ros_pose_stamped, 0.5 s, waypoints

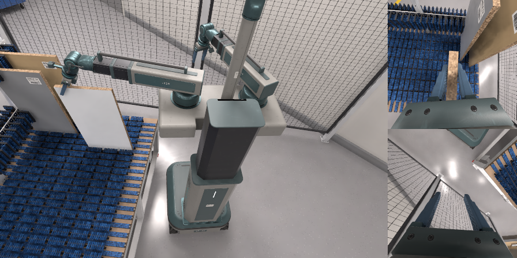R 514 45 1083, 16 7 -99, -41 91 0, 60. L 196 790 1107, 9 46 -88, 100 -5 7, 22. Camera -801 306 2076, 60 -14 -79, -10 -99 10
right_pose: {position: {x: 0.5138, y: 0.0447, z: 1.0831}, orientation: {x: -0.212, y: 0.974, z: 0.017, w: 0.085}}
right_gripper: {position: 0.0597}
left_pose: {position: {x: 0.1955, y: 0.7901, z: 1.1067}, orientation: {x: -0.697, y: -0.675, z: -0.198, w: 0.140}}
left_gripper: {position: 0.0219}

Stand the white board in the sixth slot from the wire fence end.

right_pose: {position: {x: 0.5136, y: 0.0440, z: 1.0830}, orientation: {x: -0.212, y: 0.974, z: 0.018, w: 0.085}}
left_pose: {position: {x: 0.1970, y: 0.8005, z: 1.1052}, orientation: {x: -0.692, y: -0.684, z: -0.191, w: 0.134}}
left_gripper: {position: 0.0000}
